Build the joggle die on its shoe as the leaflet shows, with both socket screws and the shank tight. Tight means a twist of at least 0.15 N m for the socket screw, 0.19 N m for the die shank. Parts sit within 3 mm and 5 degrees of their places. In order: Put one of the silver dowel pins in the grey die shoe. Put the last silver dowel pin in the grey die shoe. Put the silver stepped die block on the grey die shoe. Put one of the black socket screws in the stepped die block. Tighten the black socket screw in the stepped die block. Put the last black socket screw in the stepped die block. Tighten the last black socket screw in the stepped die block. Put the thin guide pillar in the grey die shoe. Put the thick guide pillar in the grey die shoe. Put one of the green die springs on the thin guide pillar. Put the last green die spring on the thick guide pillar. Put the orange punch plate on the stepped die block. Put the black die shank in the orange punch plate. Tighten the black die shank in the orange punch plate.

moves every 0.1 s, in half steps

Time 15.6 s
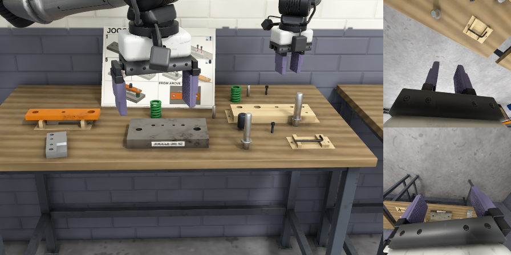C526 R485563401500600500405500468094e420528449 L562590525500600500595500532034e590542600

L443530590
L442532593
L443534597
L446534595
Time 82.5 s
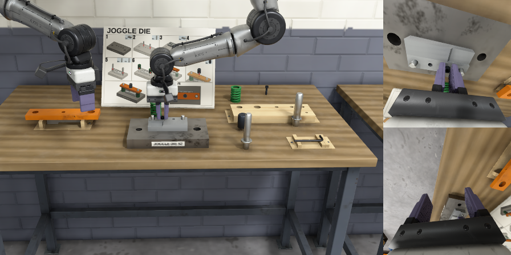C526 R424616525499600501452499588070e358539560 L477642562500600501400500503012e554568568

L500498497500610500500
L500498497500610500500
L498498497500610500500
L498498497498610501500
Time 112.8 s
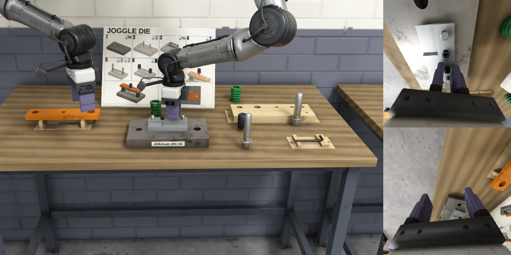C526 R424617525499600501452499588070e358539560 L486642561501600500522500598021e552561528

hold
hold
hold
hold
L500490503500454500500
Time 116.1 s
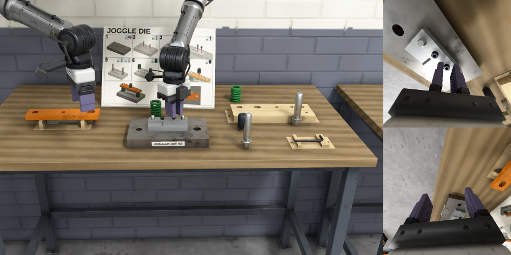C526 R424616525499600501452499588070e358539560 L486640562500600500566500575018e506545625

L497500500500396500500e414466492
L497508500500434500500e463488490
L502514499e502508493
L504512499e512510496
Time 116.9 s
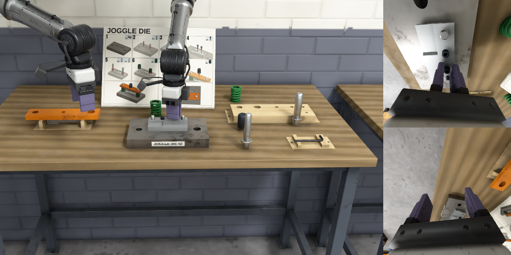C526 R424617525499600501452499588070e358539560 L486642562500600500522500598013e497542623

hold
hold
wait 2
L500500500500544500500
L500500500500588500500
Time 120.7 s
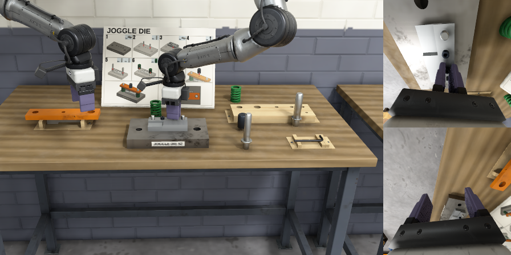C526 R424616525499600501452499588070e358539560 L486642562500600500524500597010e552561528

hold
hold
hold
L497500500500500500500
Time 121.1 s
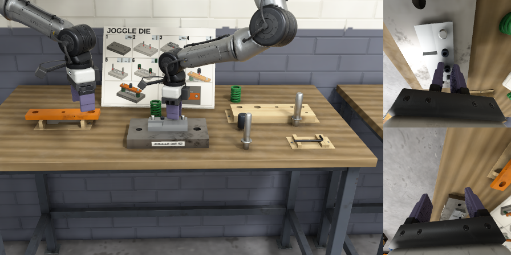C526 R424616525499600501452499588070e358539560 L486642562500600500525500597017e552561527

hold
hold
hold
L498492501500452500500
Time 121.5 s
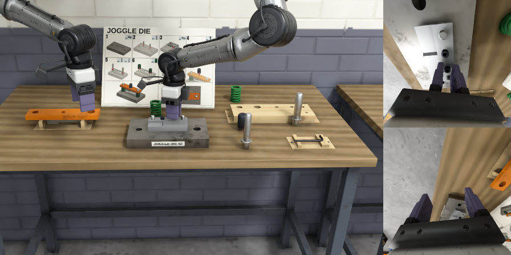C526 R424616525499600501452499588070e358539560 L486641561500600500522500598017e552561527

L498486501500406500500
L502490503500388500500
L500496500500388500500
L500498500500386500500
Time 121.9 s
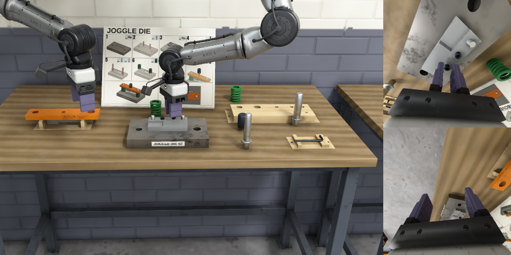C526 R424616525499600501452499588070e358539560 L486640562500600501444499583017e560564543

L500500500500386500500
L502500499499388498500
L500500500499388498500
L500500500498388501500
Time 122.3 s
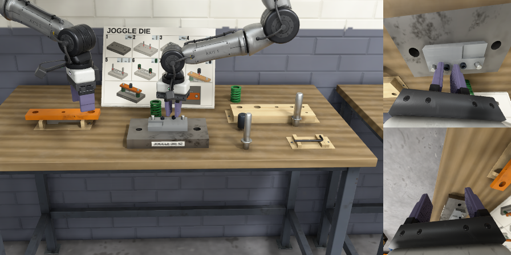C526 R424616525499600501452499588070e358539560 L486639562500600501401500513017e563566561

L501500502498388501500
L500500500500388500500
L500500500500388500500
L500500500499388498500
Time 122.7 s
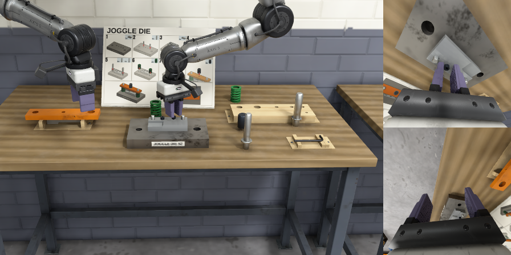C526 R424616525499600501452499588070e358539560 L486640562499600501424500435017e561566579

L501500502499386498500
L498500501500386500500
L500500500500388500500
L500500500499388498500
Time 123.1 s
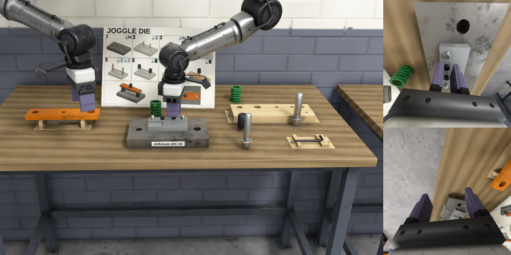C526 R424616525499600501452499588070e358539560 L486640562500600500497500400017e554563595

L498500501499388498500
L498500501500388500500
L499500498500388500500
L500500497499386498500
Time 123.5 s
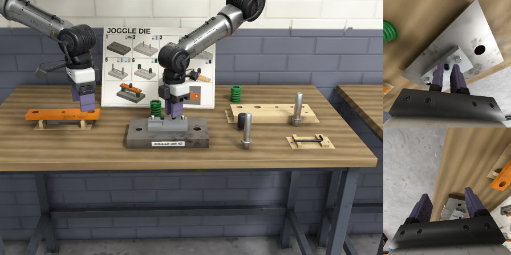C526 R424616525499600501452499588070e358539560 L486640562500600500573500431017e543560609

L500500500499388498500
L498500501499388498500
L497500500500388500500
L497500500500388500500
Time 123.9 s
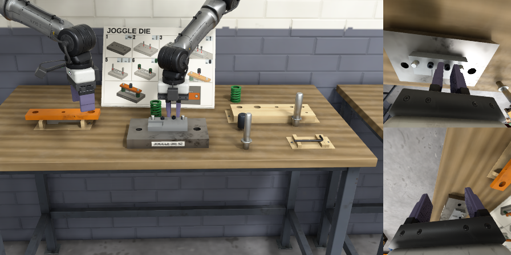C526 R424616525499600501452499588070e358539560 L486640562500600501600500508017e527554620

L500500500499388498500
L498500501499388498500e407462522
L498498501499386498500e406462511
L500498497499386498500
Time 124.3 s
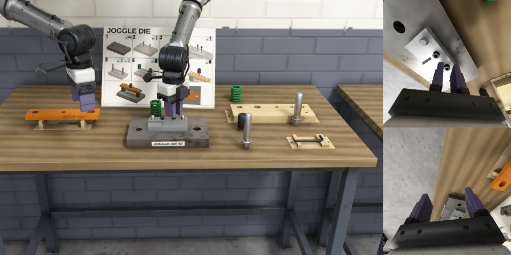C526 R424616525499600501452499588070e358539560 L486640562500600500560499580017e507546624

L499500498500396500500
L500510500500436500500e449484488
L502516499499476498500e496506491
L503512498
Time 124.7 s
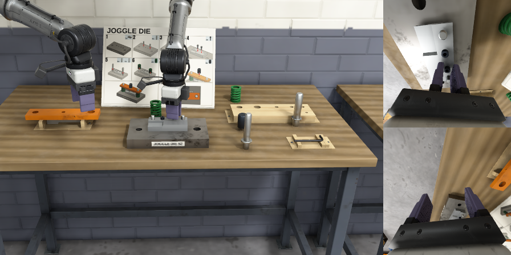C526 R425617525499600501452499588070e358539560 L486642562501600500525500597017e495542623

L499504498500500500482
hold
hold
hold
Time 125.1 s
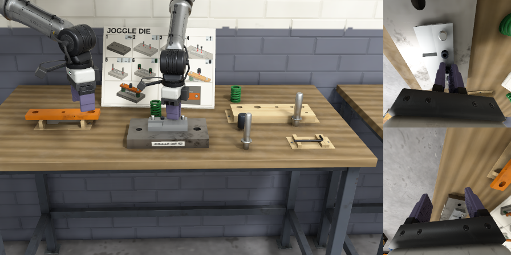C526 R424616525499600501452499588070e358539560 L486642562500600501525499597011e496542622

hold
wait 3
L500500497498544501500
L500500497498588501500
L500500497500606500500
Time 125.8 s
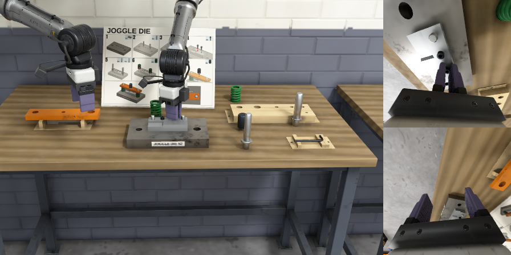C526 R424617525499600501452499588070e358539560 L486642562500600500553500585010e503545623

L500498497500606500500e598538491
L500498497500608500500
L499498496498608501500
L500498497498608501500
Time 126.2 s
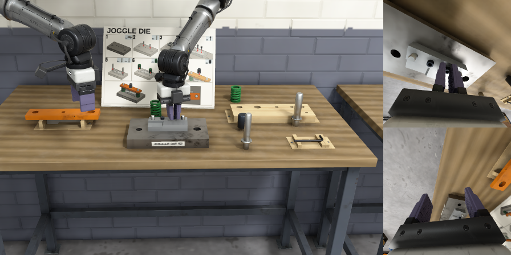C526 R424616525499600501452499588070e358539560 L486642562500600500597500523010e523553620

L500498497498606501500
L500500497500606500500
L500500497500608500500
L500500497500608500500e569526446
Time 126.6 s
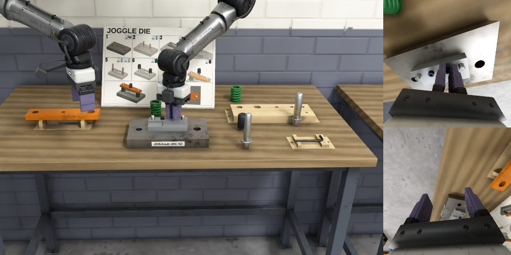C526 R424616525499600501452499588070e358539560 L486642562500600500585500447010e538559612

L499498498498606501500e564522442
L499498498498606501500
L499498498500608500500
L499498498500608500500
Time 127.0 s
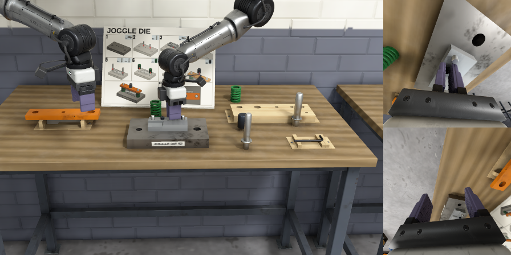C526 R424616525499600501452499588070e358539560 L486642562500600500523500403010e550563599

L499498498500608500500
L499498498498606501500
L499498498498606501500
L500498500500606500500
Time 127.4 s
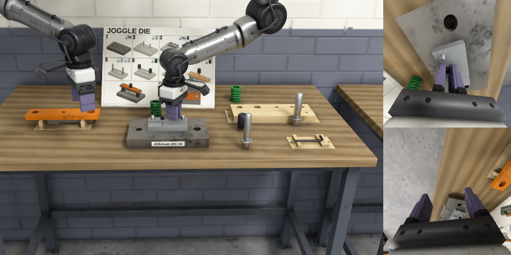C526 R424616525499600501452499588070e358539560 L486642562500600500448500415010e558565586

L500498500500608500500
L499498498500608500500
L499498498500608500500
L499498498500606500500
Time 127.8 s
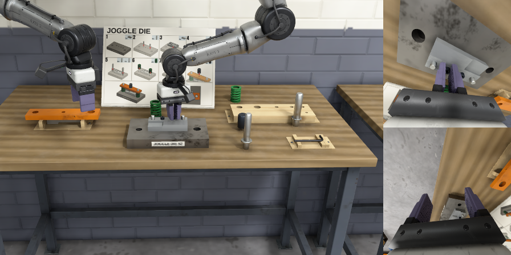C526 R424616525499600501452499588070e358539560 L486642562500600500403500477010e561566570

L499498498500606500500
L499498498500606500500
L499498498500608500500
L499498498500608500500
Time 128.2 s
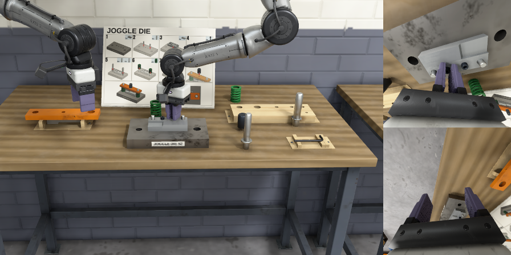C526 R424616525499600501452499588070e358539560 L486642562500600500415500552010e561566554

L499498498500606500500
L499498498500606500500
L499496498500608500500
L499496498500606500500
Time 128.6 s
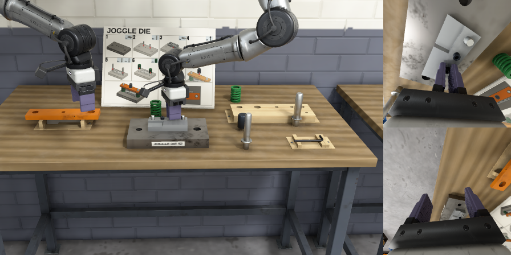C526 R424617525499600501452499588070e358539560 L486642562501600500476500597010e556563536

L499496498500600500514
L500496497500564500507
hold
L500496497500504500500
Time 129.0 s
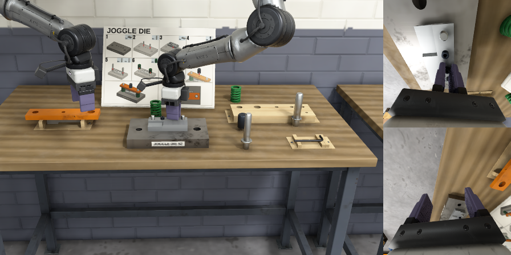C526 R424616525499600501452499588070e358539560 L486642562501600500523500597015e550561526

hold
hold
hold
hold
L500492503500454500500
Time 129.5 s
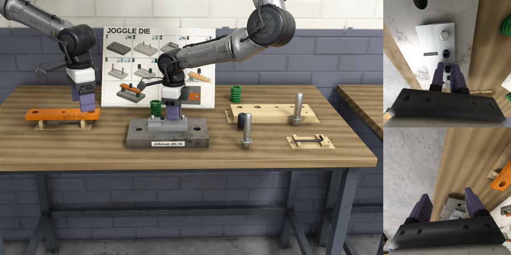C526 R424617525499600501452499588070e358539560 L486642561501600500524500597017e550560526

L500486503500406500500
L504490505500388500500
L502496499498386501500
L499500498498386501500
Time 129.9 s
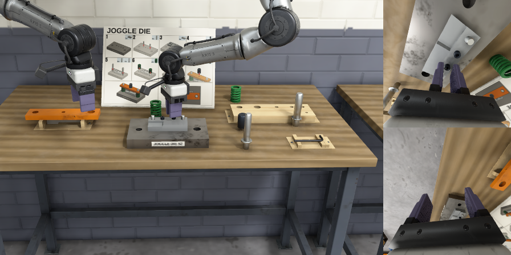C526 R424616525499600501452499588070e358539560 L486640562500600500451500587017e559564541

L500500500500388500500
L501500502500388500500
L501500502499388498500
L501500502499388498500
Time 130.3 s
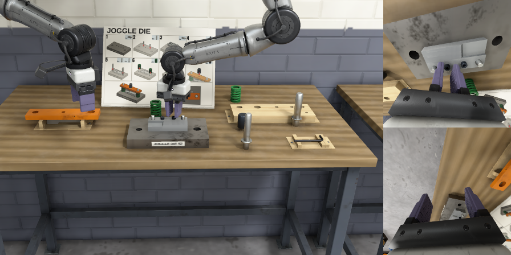C526 R424616525499600501452499588070e358539560 L486640562500600501402500522017e563566560

L499500498498386501500
L499500498498386501500
L500500500500388500500
L498500501500388500500
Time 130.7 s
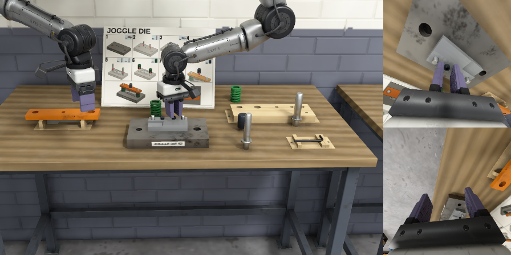C526 R424616525499600501452499588070e358539560 L486640562499600500419500442017e561566578

L500500500499388498500
L501500502499388498500
L500500500500388500500
L500498500500386500500
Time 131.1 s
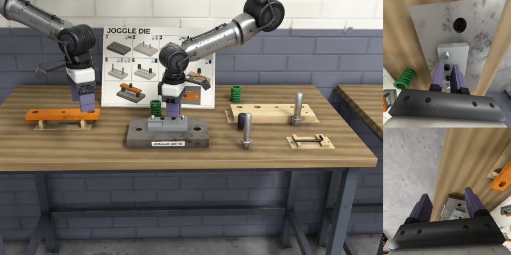C526 R424616525499600501452499588070e358539560 L486640562500600500488500401017e555564594

L499498498500386500500
L497498500499388498500
L500500500499388498500
L498500501499388498500
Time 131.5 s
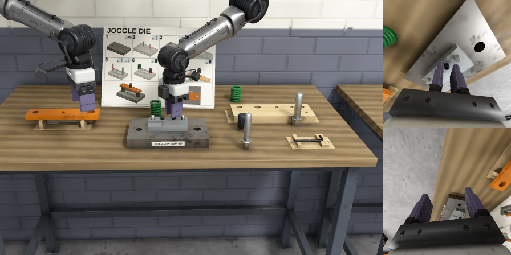C526 R424616525499600501452499588070e358539560 L486640562500600500566500425017e544560608

L498500501500388500500e439476553
L498500501498388501500e433474547
L500500500499388498500e425472546
L498500501499388498500e415468541
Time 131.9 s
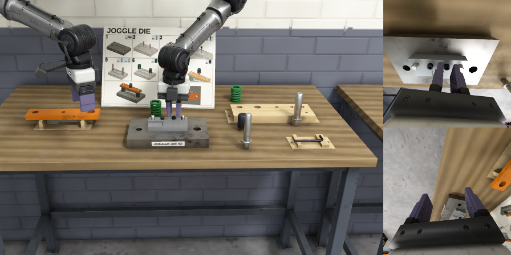C526 R425617525499600501452499588070e358539560 L486640562500600500600500499017e529554619

L499500498500388500500e410466533
L500500500500386500500e406462525
L500500500500388500500
L500498500499388498500
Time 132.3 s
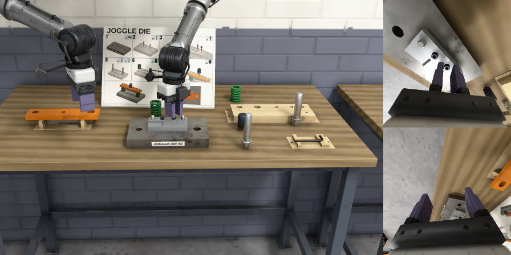C526 R424616525499600501452499588070e358539560 L486640562500600500568500574017e510547624

L502500499499396498500
L500508500500434500500
L500516500
L500514497
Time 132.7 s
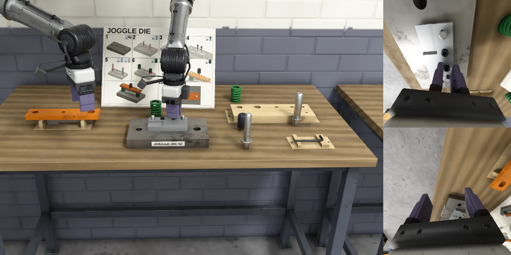C526 R424616525499600501452499588070e358539560 L486642562500600500523500597017e496542623

L499506498500500500482
L500500500500500500500
hold
hold
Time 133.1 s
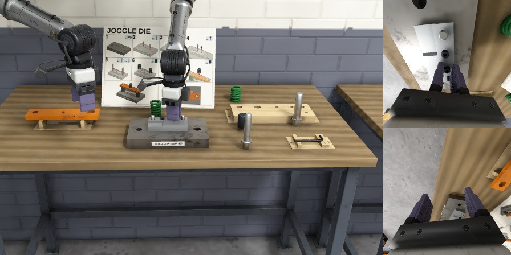C526 R424616525499600501452499588070e358539560 L486642562500600500523500597012e496542622

hold
hold
hold
hold
L499500498500544500500e545518507
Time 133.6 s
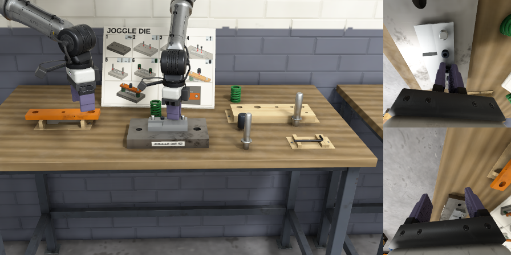C526 R424616525499600501452499588070e358539560 L486642562500600500526500596010e496542622

L499500498500588500500e585534507
L497500500500606500500e597538500
L498500501500606500500e593536491
L498500501500608500500e591534482
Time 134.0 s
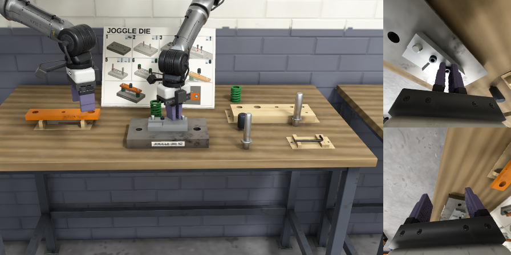C526 R424616525499600501452499588070e358539560 L486642562500600500586500551010e515550622

L498500501500606500500e588532474
L498502501500606500500
L500502503500606500500
L500502503500606500500
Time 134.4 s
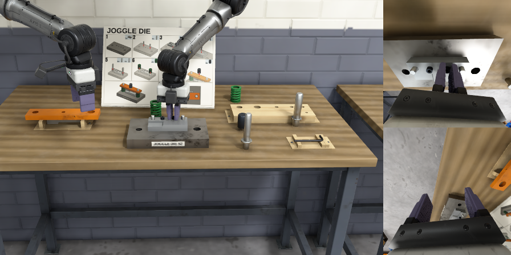C526 R424616525499600501452499588070e358539560 L486642562500600499597500474010e532556616

L501502502500604500500
L501502502500604500500
L501500502500606500500
L501500502500606500500
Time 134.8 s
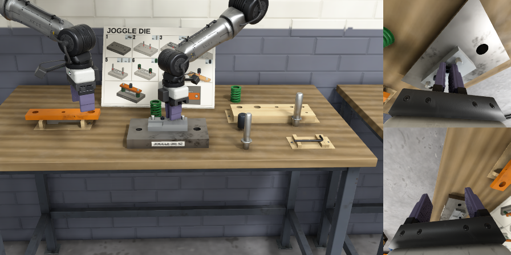C526 R424616525499600501452499588070e358539560 L486642562500600499551500414010e545561606

L503500500500606500500e551518435
L503500500502606499500e546516431
L503502500502606499500e540514433
L503502500500604500500e533512433
